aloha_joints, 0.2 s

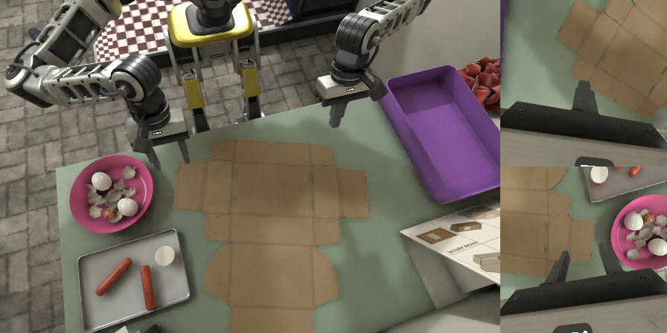R joints 72 47 -57 114 68 -103 57, 468 -200 941, 34 0 -94, 0 -100 1, 54. L joints 89 52 -77 114 76 -92 61, 467 201 944, 34 0 -94, 0 -100 0, 0. Torso joints 329. Base. Camera 721 -113 1498, -33 14 -94, 27 96 4
[1.546, 0.902, -1.343, 1.998, 1.333, -1.603, 1.067, 0.00, 1.253, 0.815, -0.987, 1.995, 1.186, -1.803, 0.998, 0.49, 0.329, 0.000, 0.000, 0.000]

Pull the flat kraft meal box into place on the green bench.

[1.547, 0.894, -1.344, 1.995, 1.333, -1.607, 1.071, 0.00, 1.252, 0.821, -0.984, 1.999, 1.188, -1.801, 0.997, 0.49, 0.329, 0.002, 0.000, 0.023]
